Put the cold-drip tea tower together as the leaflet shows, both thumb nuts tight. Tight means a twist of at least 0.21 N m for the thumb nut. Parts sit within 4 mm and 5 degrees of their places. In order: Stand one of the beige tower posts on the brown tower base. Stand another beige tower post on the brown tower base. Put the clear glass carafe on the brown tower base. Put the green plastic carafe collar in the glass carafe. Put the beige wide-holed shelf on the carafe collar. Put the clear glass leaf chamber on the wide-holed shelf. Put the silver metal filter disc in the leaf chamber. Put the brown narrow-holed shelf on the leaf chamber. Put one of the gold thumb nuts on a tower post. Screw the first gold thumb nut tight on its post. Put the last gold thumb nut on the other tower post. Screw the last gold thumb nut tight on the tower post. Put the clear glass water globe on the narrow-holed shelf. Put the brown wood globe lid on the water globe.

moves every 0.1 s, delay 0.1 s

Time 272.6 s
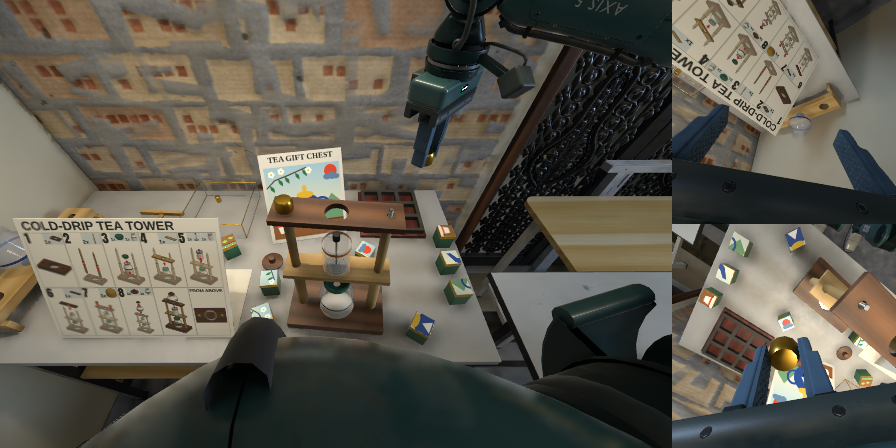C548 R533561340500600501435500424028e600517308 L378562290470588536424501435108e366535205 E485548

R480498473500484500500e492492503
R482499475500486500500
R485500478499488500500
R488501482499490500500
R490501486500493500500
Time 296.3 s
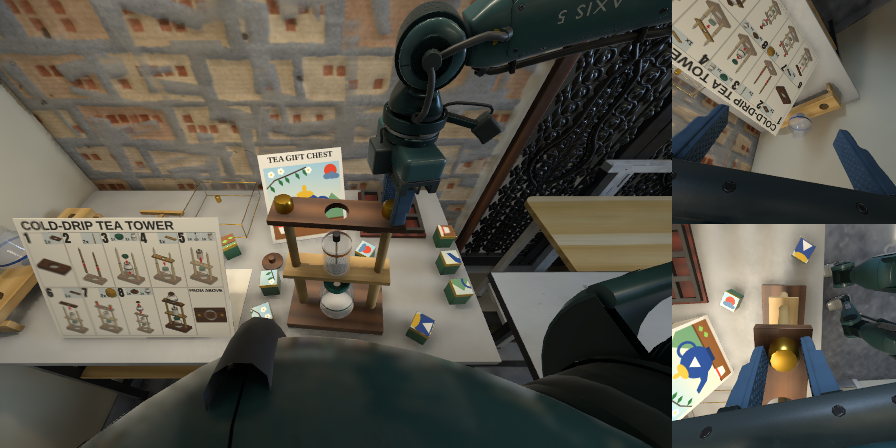C548 R520572321500600500518500402039e589496304 L378562290470588536424501435108e366535205 E485548

R500500500500498500500
R500500500500488500500
R500500500500476500500
R500500500500464500500e502506503
R500500500500455500500
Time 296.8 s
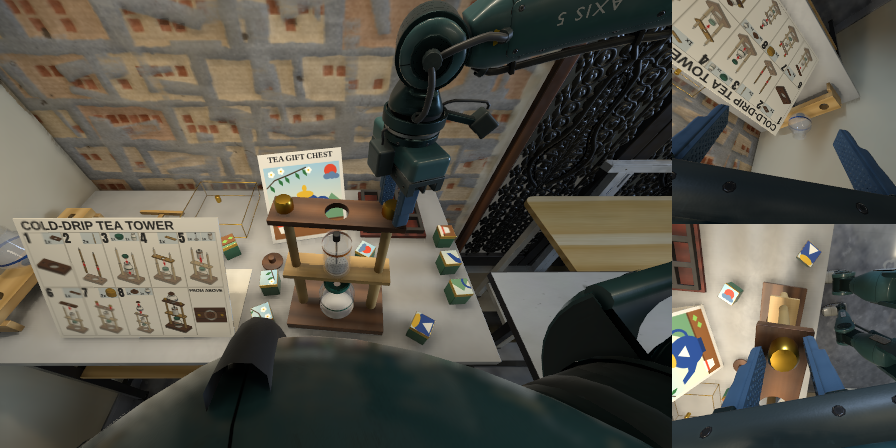C548 R520572321500600500536500407039e590497305 L378562290470588536424501435108e366535205 E485548

R500500500500450500500
R500500500500447500500
R500500500500446500500e501509504
R500500500500446500500
R500500500500446500500
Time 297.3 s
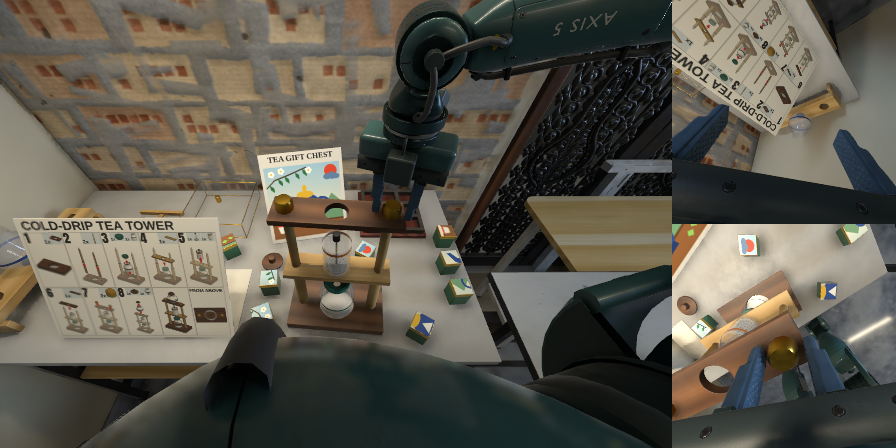C548 R519572321500600500597500475039e592502307 L378562290470588536424501435108e366535205 E485548

R500500500500445500500e502508503
R501500500500445500500
R500500500500446500500
R500500500499446500500e501507503
R500500500499446500500
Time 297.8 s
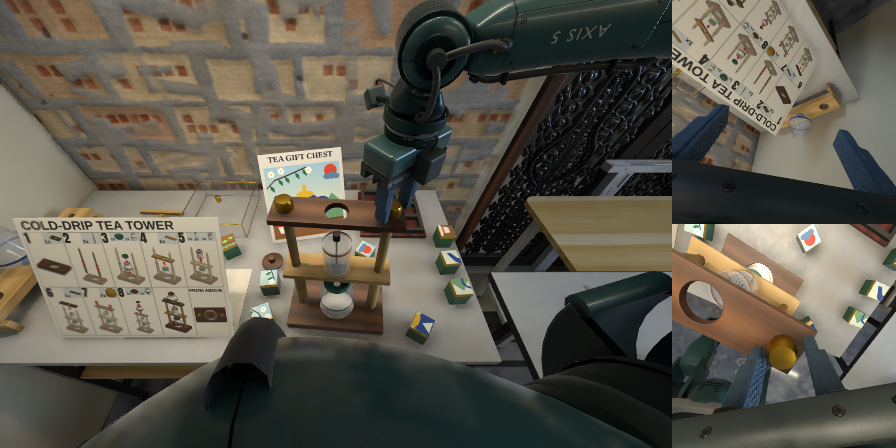C548 R520572321500600500570500571039e593508309 L378562290470588536424501435108e366535205 E485548

R499500500500445500500
R500501500500445500500e500507503
R500501500500445500500
R500500500500446500500
R500500500500446500500e500506502
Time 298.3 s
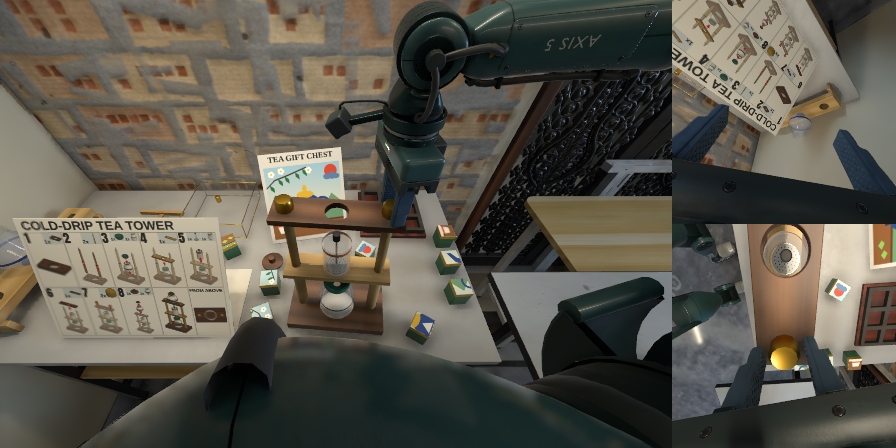C548 R519572321501600500484500599039e593512311 L378562290470588536424501435108e366535205 E485548

R500500500500446500500
R500500500500446500500
R501500500499445500500e502505501
R500500500499445500500
R500500500500446500500
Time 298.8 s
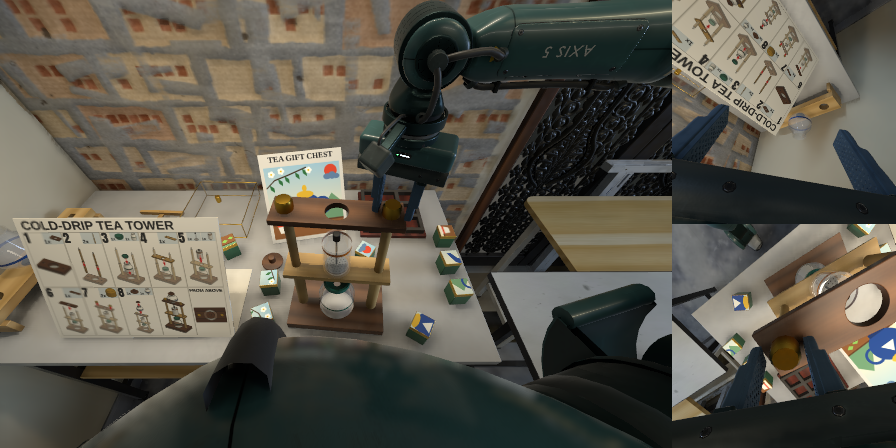C548 R520572321500600500403500526039e594515312 L378562290470588536424501435108e366535205 E485548

R500501500500446500500e499506502
R500500500500446500500
R500500500500448500500
R500500500500451500500e500503501
R500500500500460500500
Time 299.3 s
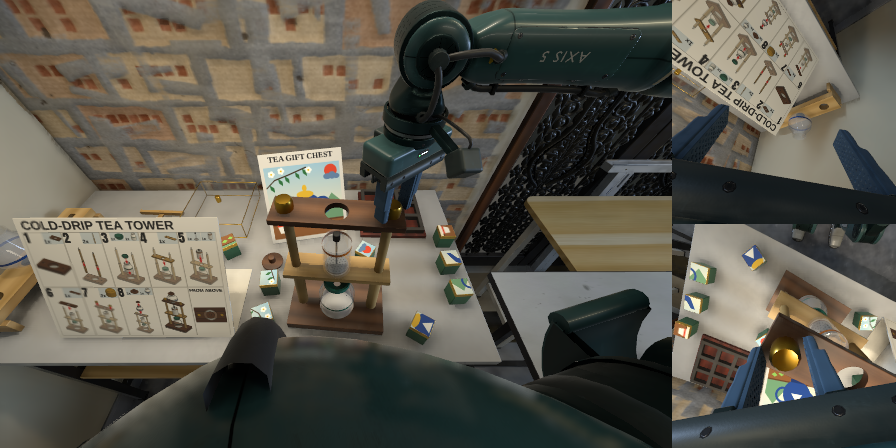C548 R520572321500600500421500438039e594519313 L378562290470588536424501435108e366535205 E485548

R500500500500470500500
R500500500500484500500
R500500500500495500500
hold
hold
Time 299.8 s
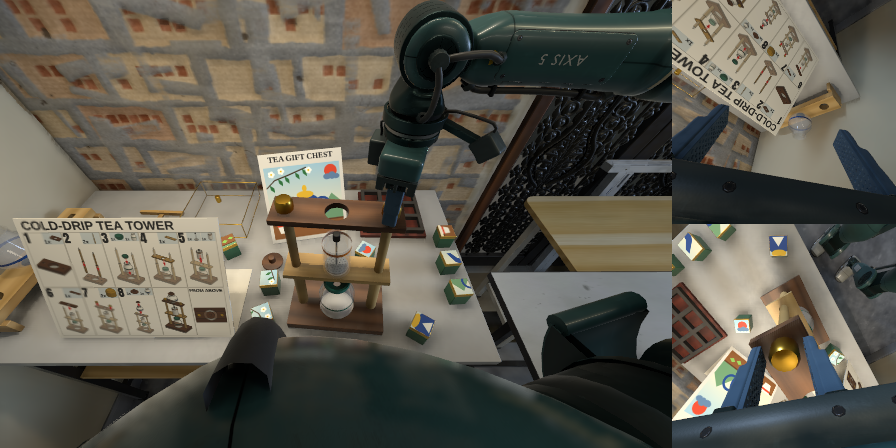C548 R520572321500600500467500406039e594520313 L378562290470588536424501435108e366535205 E485548

R500500500500501500478
hold
hold
hold
hold
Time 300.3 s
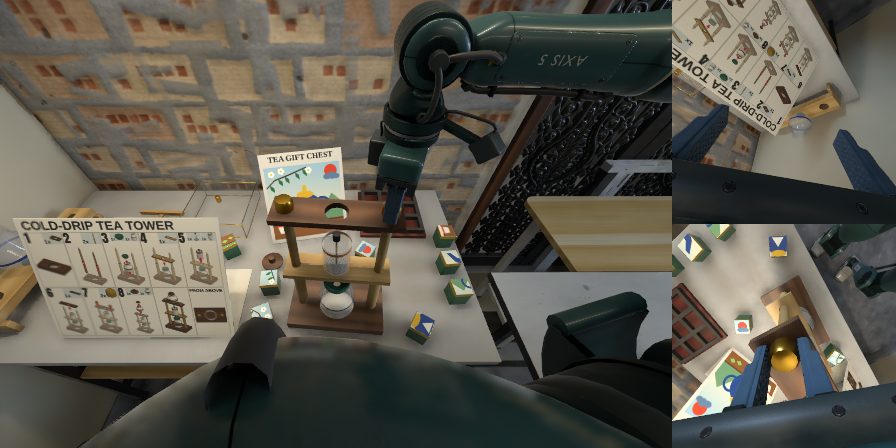C548 R520572321500600500466500406028e594520313 L378562290470588536424501435108e366535205 E485548

R500500500500505500500
R500501500500512500500
R500501501500519500500
R500501501500524500500
R500501500500533500500e498495499
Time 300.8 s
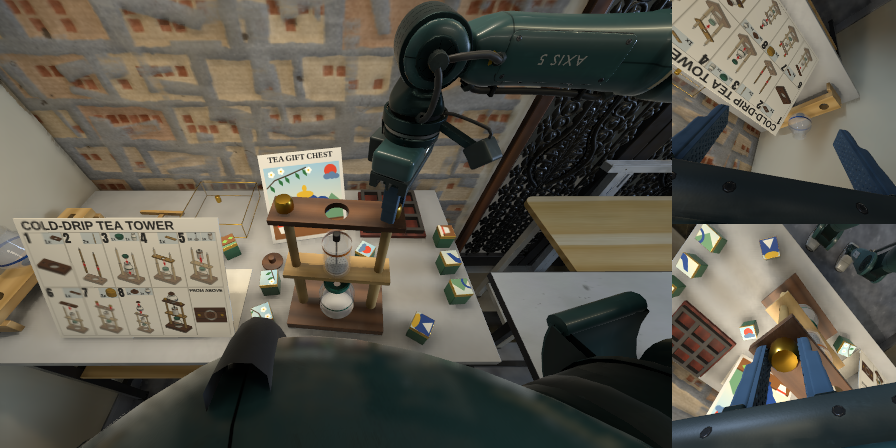C548 R520572321500600500447500416028e594520313 L378562290470588536424501435108e366535205 E485548

R500501500500541499500
R500501500500546499500
R500501500501549500500e500493498
R501500500501550500500
R501500500500550500500
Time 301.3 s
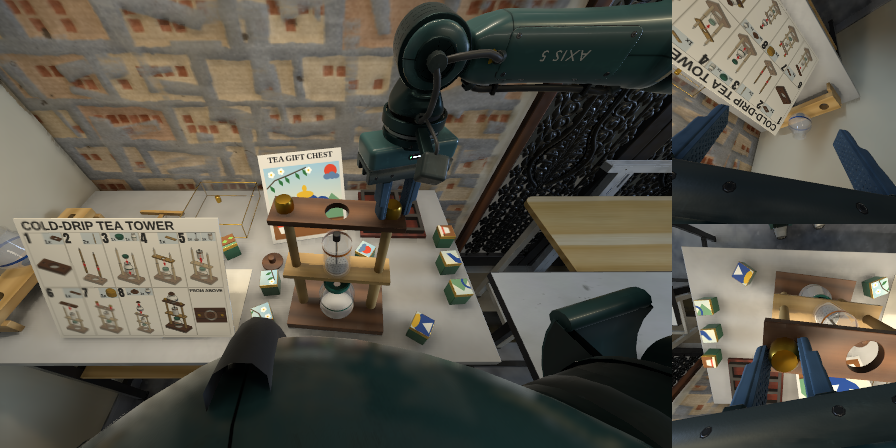C548 R519573321500600500402500482028e594517313 L378562290470588536424501435108e366536205 E485548

R501500500500550500500e499492497
R501500500500549499500
R501501500500549499500
R501501500500550499500
R501500500500550499500e499493498
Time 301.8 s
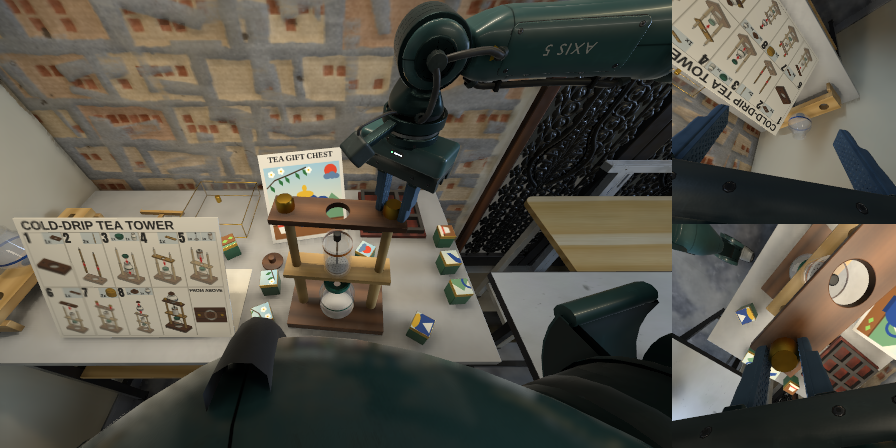C548 R519572321500600500428500570028e594514312 L378562290470588536424501435108e366535205 E485548

R501500500500550499500
R501500500500550499500
R501500500500550500500e498493498
R501500500500550500500
R501501500500549499500
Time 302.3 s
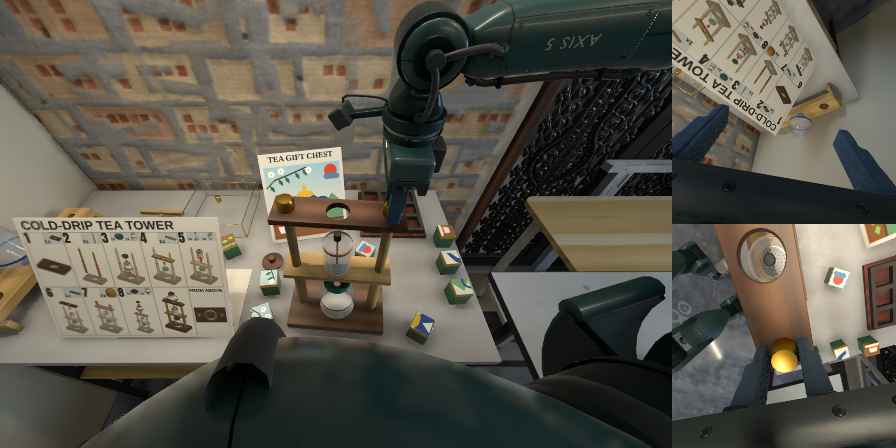C548 R519572321500600500506500600028e594511311 L378562290470588536424501435108e366535205 E485548

R501501500500547499500e498491497
R501501500500545500500
R501501500500537500500
R501501499500527499500
R501501499500514499500
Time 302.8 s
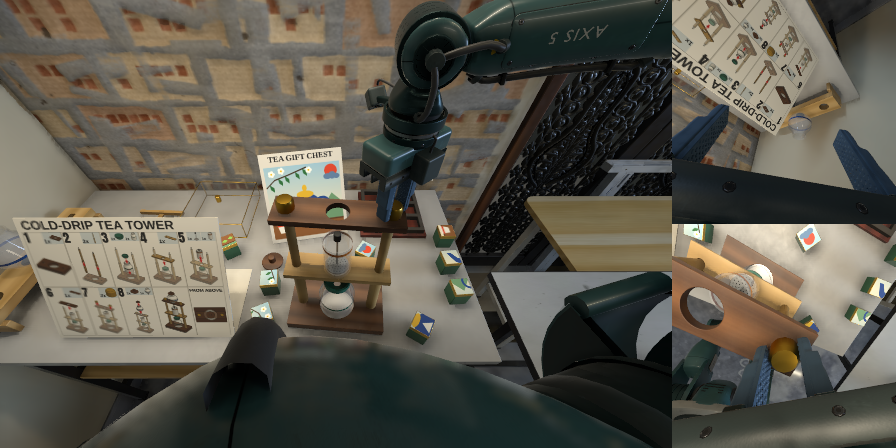C548 R519572321500600500582500557028e593507309 L378562290470588536424501435108e366535205 E485548

hold
R501501500500501500500
hold
hold
R500500500500510499500
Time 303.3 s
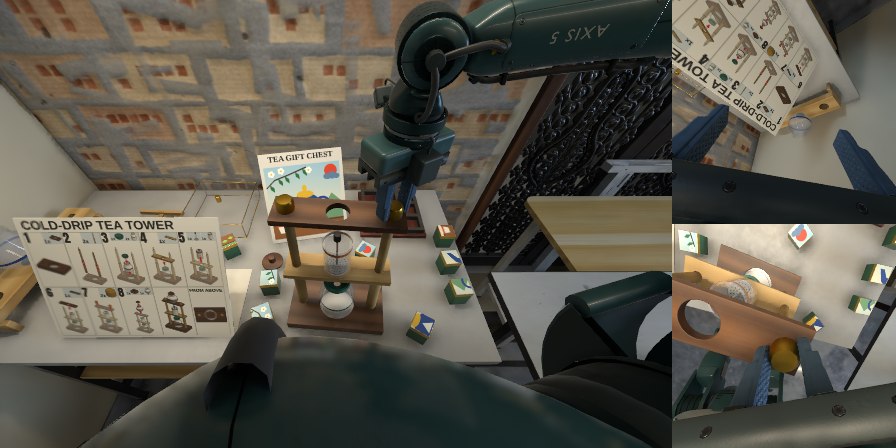C548 R519572321500600500587500550028e593507309 L378562290470588536424501435108e366535205 E485548

R500500500500523499500e498494499
R501500500500534500500
R501500500500543500500
R501500499500548499500e497489496
R500500499500551499500
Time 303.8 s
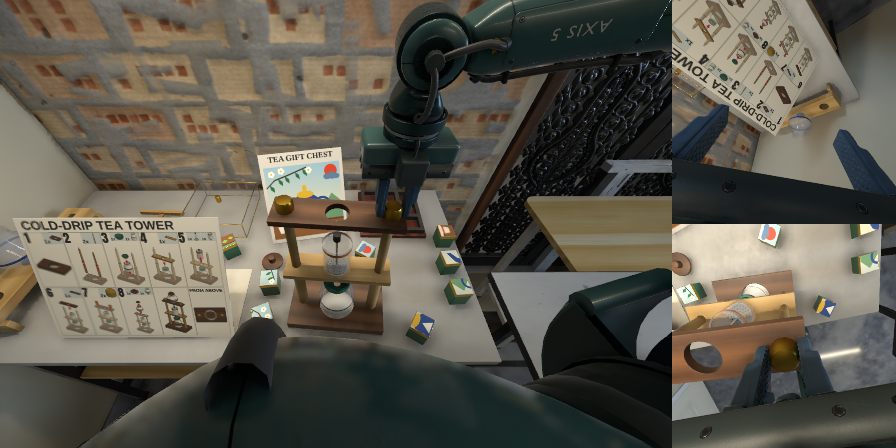C548 R519572321500600500600500503028e592505308 L378562290470588536424501435108e366535205 E485548

R500500500500553499500
R501500500500552499500e496489496
R501500500500550499500
R500500500500547499500
R500500500500538499500
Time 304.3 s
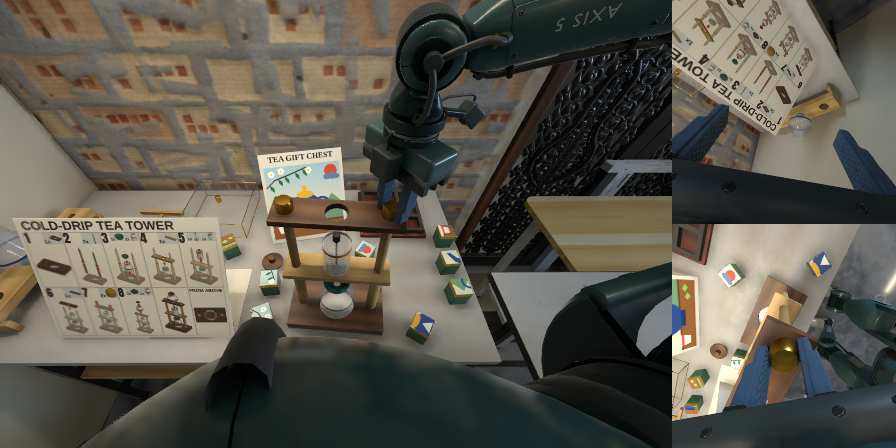C548 R520573321500600500551500414028e591499306 L378562290470588536424501435108e366535205 E485548

R501500500500528500500
R501500500500516500500e498494497
R500500500
hold
hold
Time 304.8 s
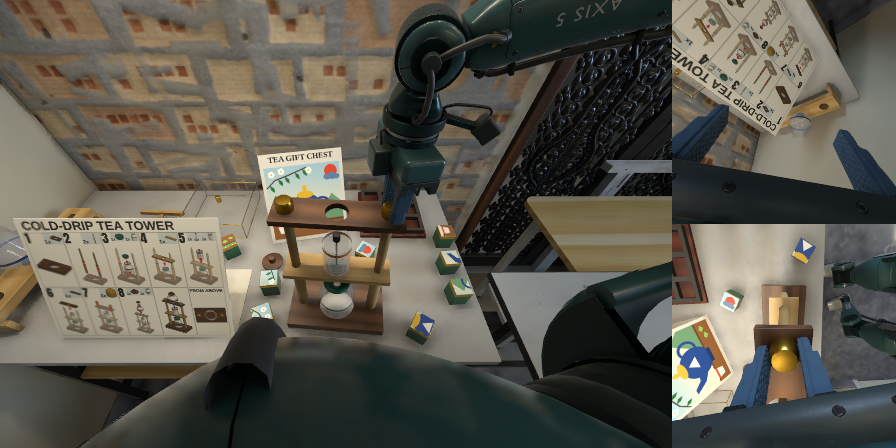C548 R520573321500600500518500402028e589496305 L378562290470588536424501435108e366535205 E485548

R500500500500500500515
R500500500500500500511
hold
hold
R500500500500493500500
R500500500500482500500
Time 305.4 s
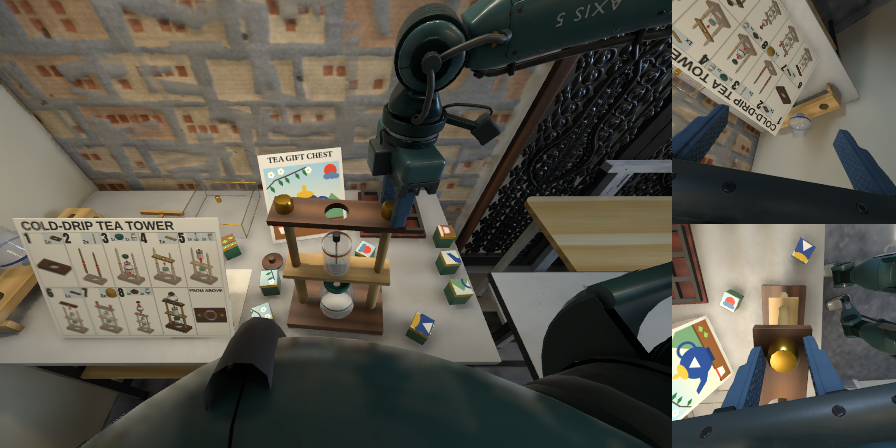C548 R520573321500600500518500402039e589496305 L378562290470588536424501435108e366535205 E485548

R500500500500470500500
R500500500500460500500
R500500500500452500500
R500500500500448500500e502509504
R500500500500446500500
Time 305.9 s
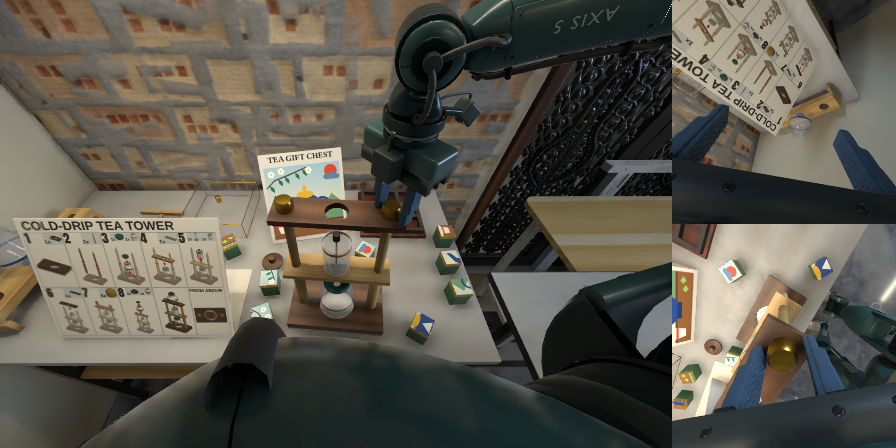C548 R519573321500600500572500431039e591501307 L378562290470588536424501435108e366535205 E485548

R500500500500445500500
R500501500500446500500e502508503
R500500500500446500500
R500499500500446500500
R500500500499445500500
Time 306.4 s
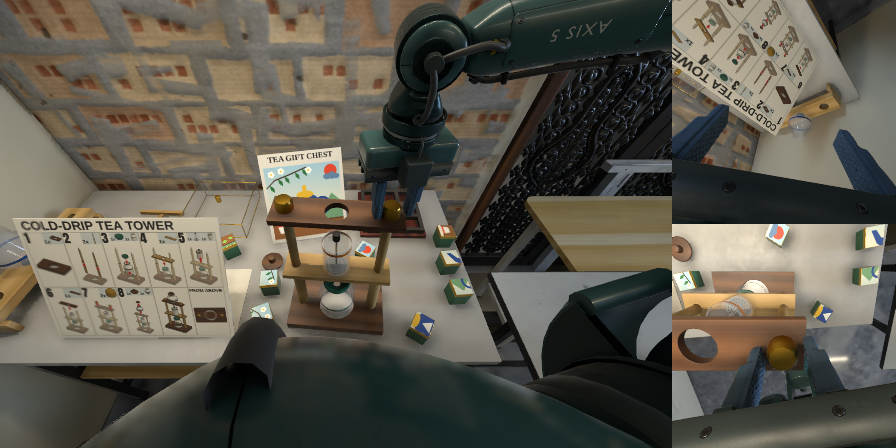C548 R519572321500600500596500526039e592505308 L378562290470588536424501435108e366535205 E485548

R500500500499445500500e501507503
R500500501500446500500
R500500500500446500500
R501500500500445500500e501507502
R501500500500446500500
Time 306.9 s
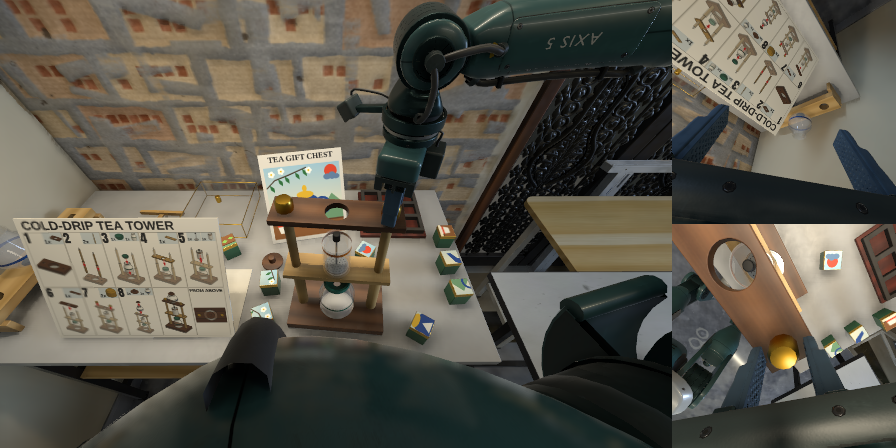C548 R519572321501600500525500597039e593510311 L378562290470588536424501435108e366535205 E485548

R500500500500446500500
R500500500499445500500e500505502
R499500500499445500500
R499500500500446500500
R500500500500446500500e501506502
